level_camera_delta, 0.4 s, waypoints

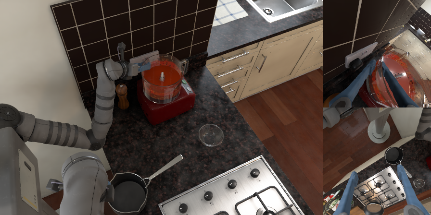R -140 821 212, 0 100 0, -3 0 100, 124. L -46 1002 895, 55 55 62, 83 -32 -46, 10. Camera 1248, 2 83 55, 100 -3 0

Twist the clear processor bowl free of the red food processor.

R499500500 L487500470499461497490
